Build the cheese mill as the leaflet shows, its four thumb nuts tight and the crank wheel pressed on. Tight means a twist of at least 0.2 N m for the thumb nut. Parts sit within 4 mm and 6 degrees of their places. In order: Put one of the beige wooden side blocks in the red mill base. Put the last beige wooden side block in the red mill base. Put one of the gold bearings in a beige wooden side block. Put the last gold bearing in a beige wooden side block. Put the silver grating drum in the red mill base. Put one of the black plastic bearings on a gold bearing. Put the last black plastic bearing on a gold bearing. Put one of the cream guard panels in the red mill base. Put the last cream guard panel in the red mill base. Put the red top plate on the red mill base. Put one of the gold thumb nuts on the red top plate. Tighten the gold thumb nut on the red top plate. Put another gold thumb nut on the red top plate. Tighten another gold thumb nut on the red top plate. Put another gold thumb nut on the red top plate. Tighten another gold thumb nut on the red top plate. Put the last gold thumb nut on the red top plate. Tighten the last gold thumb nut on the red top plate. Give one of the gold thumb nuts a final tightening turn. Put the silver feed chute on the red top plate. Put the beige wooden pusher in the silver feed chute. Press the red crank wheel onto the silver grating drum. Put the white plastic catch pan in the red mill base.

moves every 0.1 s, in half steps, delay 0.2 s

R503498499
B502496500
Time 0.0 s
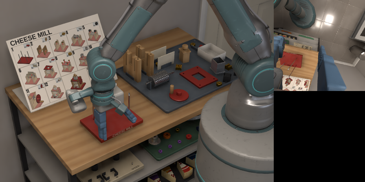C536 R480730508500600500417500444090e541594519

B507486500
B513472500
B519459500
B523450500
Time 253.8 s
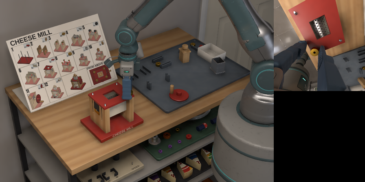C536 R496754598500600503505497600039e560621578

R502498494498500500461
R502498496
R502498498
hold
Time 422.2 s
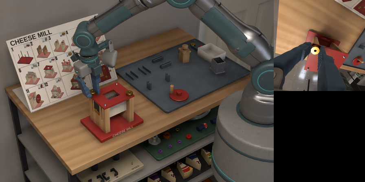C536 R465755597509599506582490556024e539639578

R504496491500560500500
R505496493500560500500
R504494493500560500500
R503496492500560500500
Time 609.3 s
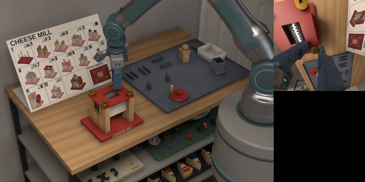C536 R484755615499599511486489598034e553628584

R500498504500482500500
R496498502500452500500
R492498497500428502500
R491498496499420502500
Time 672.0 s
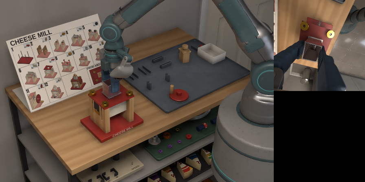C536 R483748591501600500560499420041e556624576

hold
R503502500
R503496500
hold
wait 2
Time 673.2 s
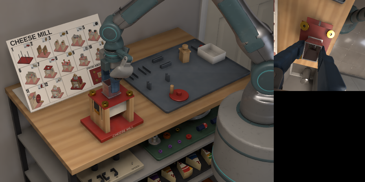C536 R483748591501600500560499420041e556624576

hold
R503498500
R503500500
hold
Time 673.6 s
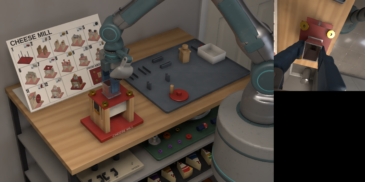C536 R483748591501600500560499420041e556624576

R503500500
hold
R504500498
hold
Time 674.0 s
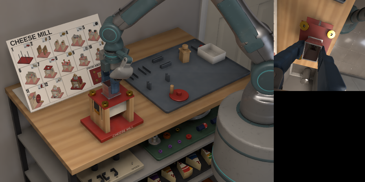C536 R483749591501600500560499420041e555624576

R503500500
hold
R503498500
hold
hold
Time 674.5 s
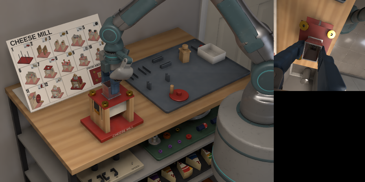C536 R483750591500600500560500420041e555624576

R503498500500500500515
R503498500500500500509
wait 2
R504496498
R506494495
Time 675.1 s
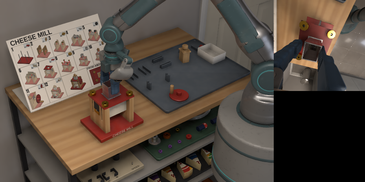C536 R483750591500600500560500420050e555624576

R506486495
R505472496
R503456500
R503438500
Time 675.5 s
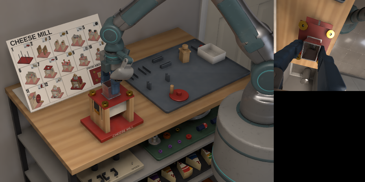C536 R484748590500600500560500420050e557623575

R504432498
R504440498
R503460500
hold
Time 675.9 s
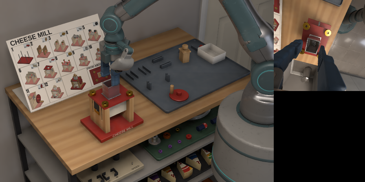C536 R484736590500600500560500420050e563619574

R503494500
hold
hold
hold
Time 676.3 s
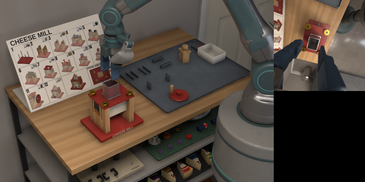C536 R484733590500600500560500420050e563619574

R514498518500500500490
R526500539
R543500565
R556500582
R563500590
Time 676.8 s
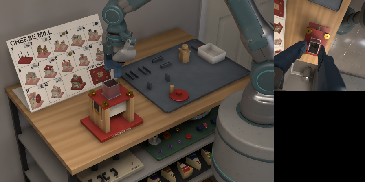C536 R488733597500600500560499420040e566618577

R563500590
R563500590
R563502590
R566506589
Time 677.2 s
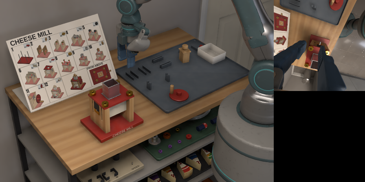C536 R501734616500600499560499420040e572616584

R567510588
R565512586
R566514585
R566514585
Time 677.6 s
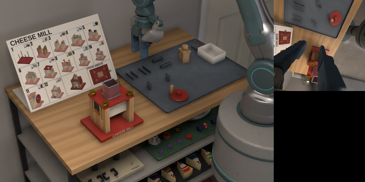C536 R514736635500600499560499420040e577616591

R564514585
R561512588
R561512588
R564512588
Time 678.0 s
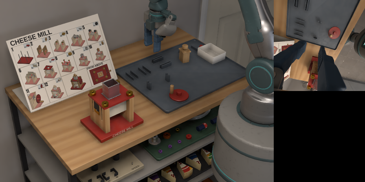C536 R526740653500600499560499420040e580617599

R565514586503500500500
R565512586
R563512585
R560510583
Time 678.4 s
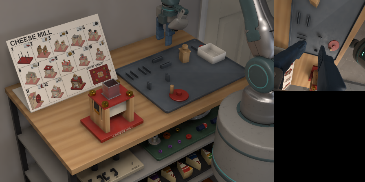C536 R540743671500600499560499420040e583621609

R559512582
R556518582
R557528581
R555542577
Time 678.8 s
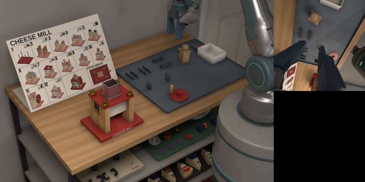C536 R552746689500600499560500420040e587626620

R550554570
R539550554
R527536540
R513516520
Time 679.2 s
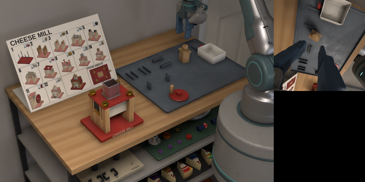C536 R562756704500600499560499420040e589635632

hold
R498496496503500500500
hold
hold
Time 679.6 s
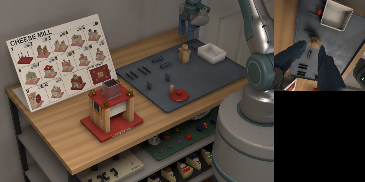C536 R564759706500600500560500420040e589637634

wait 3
R497498498
hold
R498498496
hold
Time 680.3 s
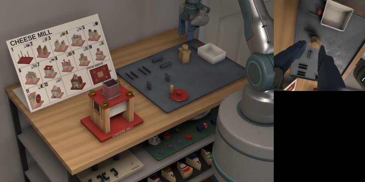C536 R563759707500600500560500420040e589637634

hold
R498502496
R496512495
R495522494
R498530493
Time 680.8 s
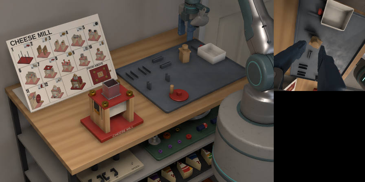C536 R563759706500600500560500420040e589637634

R501532496
R501534498
R501532498
R501532498
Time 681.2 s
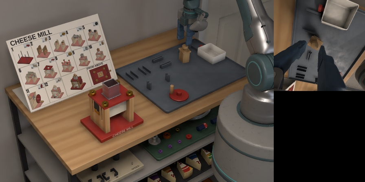C536 R563766706500600500560500420040e588641637

R498524499
R496516499
R496506499
hold
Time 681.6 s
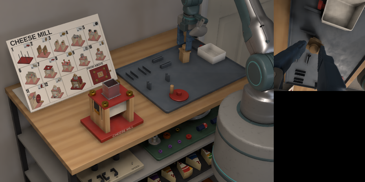C536 R563772706500600500560500420040e587644639

hold
R501496498500502500490
hold
hold
R500498497
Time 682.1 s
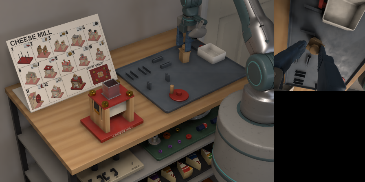C536 R562773706500600500560500420040e587644640

hold
hold
R500498497502500501470
hold
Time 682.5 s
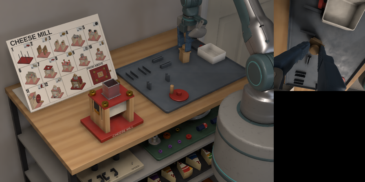C536 R562773706500600500559500420030e587644640

hold
hold
hold
hold
hold
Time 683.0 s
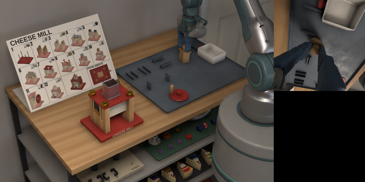C536 R562773706500600501559501420026e587644640

hold
R499478494
R497458490500500500500
R490434480500504500500
R481426468500508500500
R467428451500516500500
